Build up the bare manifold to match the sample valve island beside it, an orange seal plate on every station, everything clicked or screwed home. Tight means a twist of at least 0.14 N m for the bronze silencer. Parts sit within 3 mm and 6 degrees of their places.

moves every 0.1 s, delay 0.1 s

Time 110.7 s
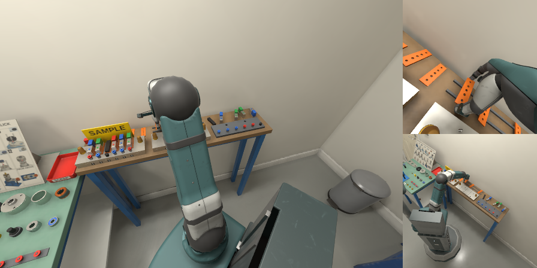C544 R439636412493600499469499595046t515506624i515589625m506545564e485542318 E447544

R522489462500501500500
R523498462500501500500
R520501466500502500500
R513507477
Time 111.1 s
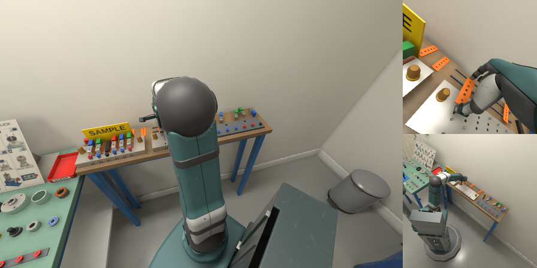C544 R448631398492600500471498596046t515506624i515589625m506545564e492535303 E447544

R507512489
R503511497
R501507499
hold
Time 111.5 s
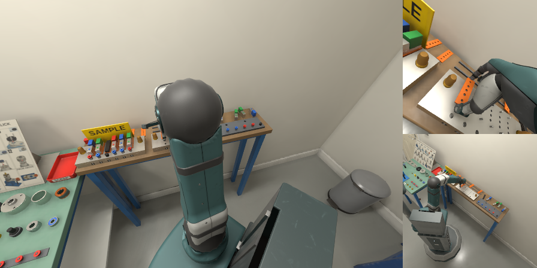C544 R450635393492600499472498596046t515506624i515589625m506545564e494534298 E447544

hold
hold
R500502501499500499500
R500505501498500499500
R500505501
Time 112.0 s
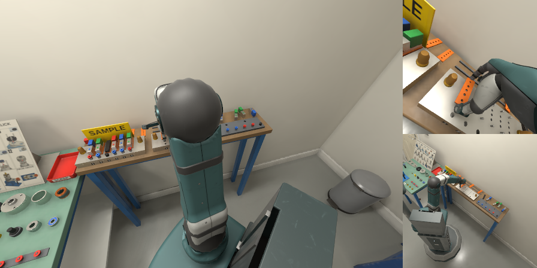C544 R450636393492600499472499596046t515506624i515589625m506545564e494535299 E447544

R500504500
hold
R501501500
R501500501
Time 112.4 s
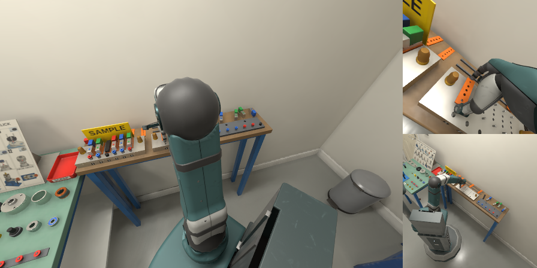C544 R450638393493600497472501596046t515506624i515589625m506545564e493535301 E447544

R500500501
R499500501
hold
R499501500
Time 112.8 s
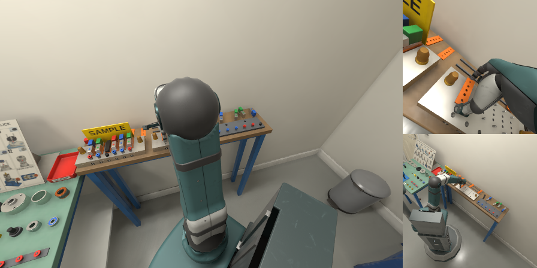C544 R451638393493600497472501596046t515506624i515589625m506545564e493535301 E447544

R500501500
hold
hold
hold
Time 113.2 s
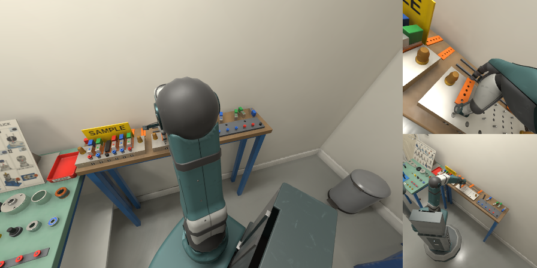C544 R450638393493600497472501596046t515506624i515589625m506545564e493535301 E447544

Rt501504500i500496500
Rt501500500i500499500
Rt500498500i500502500
Rt500496500i500504500
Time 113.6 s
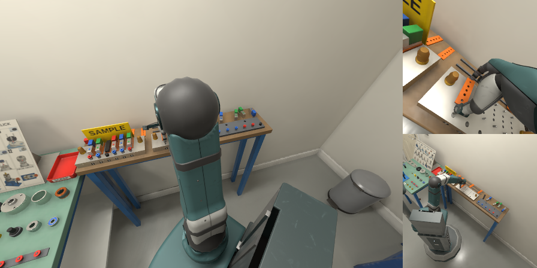C544 R450638393493600497472501596046t515505624i515589625m506545564e493535301 E447544

Rt500493500i500507500m500499502
Ri500504500m500499505
Rt500497500m500499507
Rm500500506
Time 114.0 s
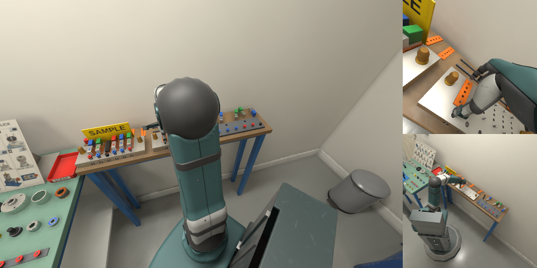C544 R450638393493600497472501596055t515499624i515595625m506544567e493535301 E447544

R500495500m500500505
R500486499
R500483499
hold
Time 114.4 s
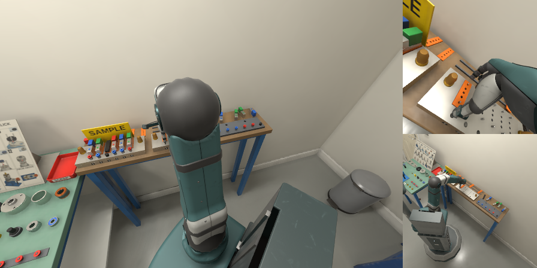C544 R451636393493600497472501596056t515499624i515595625m506543574e494535299 E447544

hold
hold
hold
R501493503t500501500i500499500
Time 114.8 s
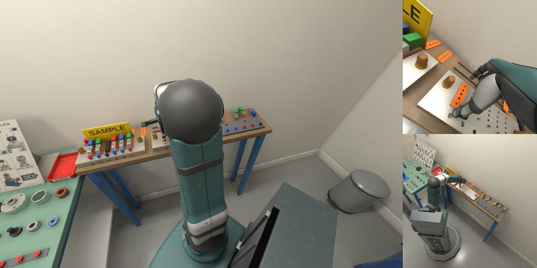C544 R450633393493600497472501596056t515499624i515595625m506543574e494534298 E447544

R502488509500501500500
R506493520500503500500
R509503531500505501500
R512509542500507501500
